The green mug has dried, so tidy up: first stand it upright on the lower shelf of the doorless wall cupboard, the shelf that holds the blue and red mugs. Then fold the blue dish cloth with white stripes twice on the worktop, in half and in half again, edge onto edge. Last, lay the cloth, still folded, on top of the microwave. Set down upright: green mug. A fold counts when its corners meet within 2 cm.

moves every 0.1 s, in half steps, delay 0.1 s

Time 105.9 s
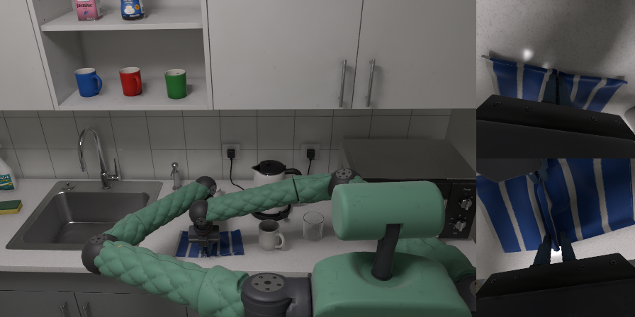C528 R460773566500598518600500497019e583689546 L460775592500599488600499497003e393708493

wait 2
R503502497
R503506497
R503510497
R502508499
R502506499
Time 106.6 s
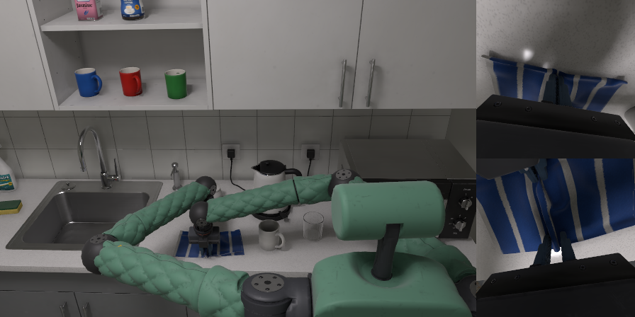C528 R460775566500598518600500497019e583690546 L460775592500599488600499497003e393708493

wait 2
R503506497498500499491
R503506497500500500491
R502506499500500500491
R502506499500500500495
hold
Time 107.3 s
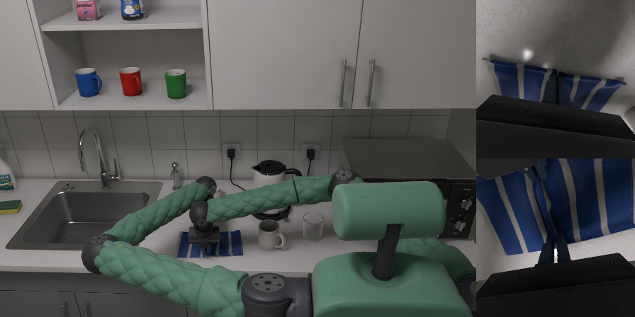C528 R460775566500598517600500497008e583690546 L460775592500599488600499497003e393708493

hold
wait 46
R503494497e483502495 L501492498
R503478497 L501476498498498501500
R501448496500498500500 L501446498
R503422497 L503420497498498499500
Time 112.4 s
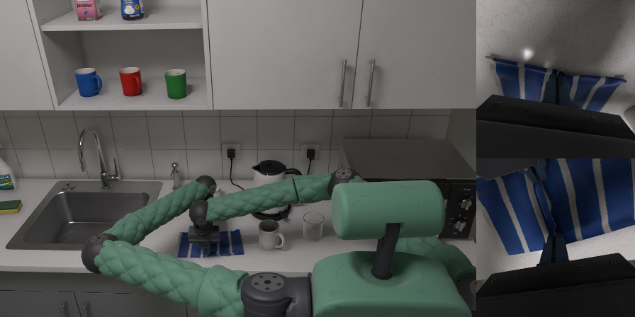C528 R460773566500599517600500497004e583688546 L460774593500599487600500497003e393707493

R506404495498498499500e495462494 L504402495496498501500
R504400493498494499500 L502398492496494501500e506476514
R507408490498484499500 L498408487496484501500e501476504
R511416485498474499500 L489416482498474499500
R517432480500466500500 L487432475498466499500
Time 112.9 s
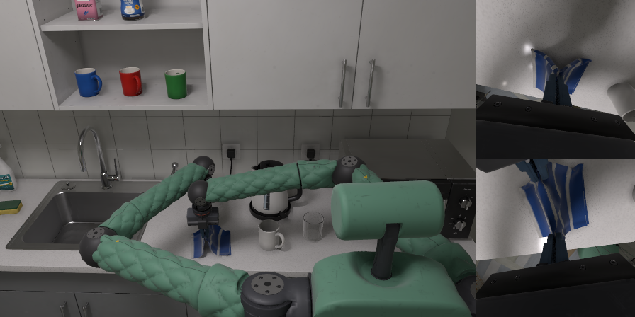C528 R461749565499599516600500506004e587674546 L459749591501599484600500506003e392700492

R519446479500464500500 L485444473500464500500
R519460479500464500500 L488458471499464502500
R518468482500462500500 L487466473499462502500
R516478488500462500500 L487478473498460499500
R516486490500462500500e509510505 L487486473498462499500
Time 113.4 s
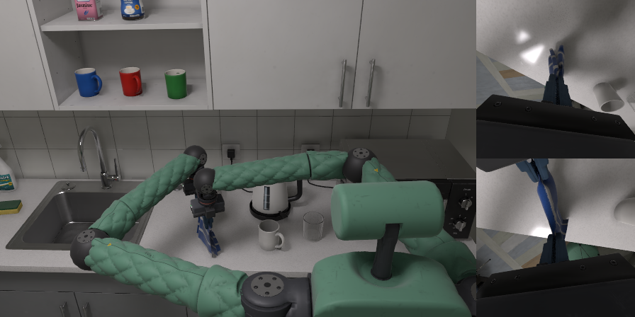C528 R464738561495599515594500535004e594671548 L455738585505599485594500535003e389698486

R515492492500462500500e509510505 L487492473500462500500
R517494493500462500500 L488492471500462500500
R517494493498462499500 L490494472500462500500
R517494493498462499500 L489494474500464500500
R515494492500462500500 L490494472500462500500
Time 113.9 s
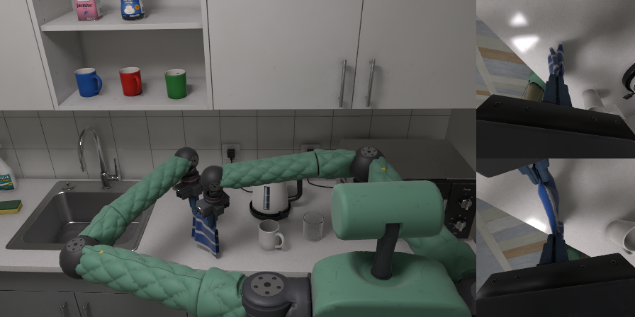C528 R468736559490599512577500564004e600672550 L452736579510599488576500565003e385697476

R513496491500464500500 L491494468499462502500
R512496489498464499500 L492494464498464501500
R510496488498462501500e505518504 L494496458498464501500
R508498486498462501500 L497498455498462501500
R508498486498464501500 L497498453498462501500
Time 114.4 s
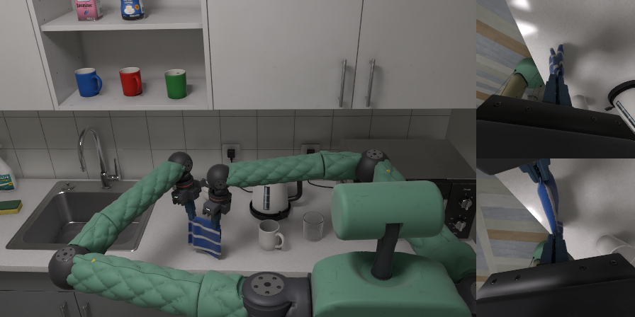C528 R471736557487599507550501587004e605675551 L449736570513599491550502587003e381696466

R507498483496464501500 L497496455496464501500
R508498486496462501500 L497496455496464501500
R508500488496464501500 L496498457498464501500
R508498488498468501500 L498498460498468501500
R507496490498476501500 L499498468498476501500
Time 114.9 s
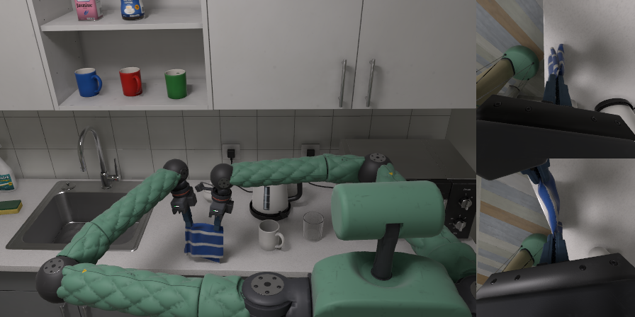C528 R472736554485599499519504598004e608680553 L448736559515599493519504598003e378695454

R507496492499484502500 L500496479498484499500
L501496490
R501498496500498500500
hold
hold
